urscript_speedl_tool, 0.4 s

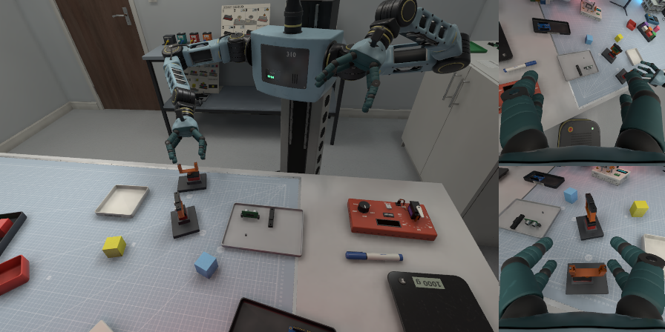R -231 485 670, 11 53 -84, -99 2 -12, 76, tips 19 -46 131, 19 46 131, -19 46 131, -19 -46 131. L 215 270 606, -58 66 -47, -79 -32 52, 112, tips 19 66 131, 19 -66 131, -19 -66 131, -19 66 131. Base. Camera 616, -4 63 78, 100 6 0

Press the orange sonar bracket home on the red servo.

speedl(in_tool([-0.057, -0.065, 0.033, 0.00, 0.00, 0.00]), a=5) # right
rq_move(84) # right
set_thumb([0.000, 0.000, 0.000]) # right
set_index([0.000, 0.000, 0.000]) # right
set_middle([0.000, 0.000, 0.000]) # right
set_ring([0.000, 0.000, 0.000]) # right
speedl(in_tool([0.000, 0.000, 0.000, 0.00, 0.00, 0.00]), a=5) # left
rq_move(0) # left
set_thumb([0.000, 0.000, 0.000]) # left
set_index([0.000, 0.000, 0.000]) # left
set_middle([0.000, 0.000, 0.000]) # left
set_ring([0.000, 0.000, 0.000]) # left
set_base([0.000, 0.000, 0.000])
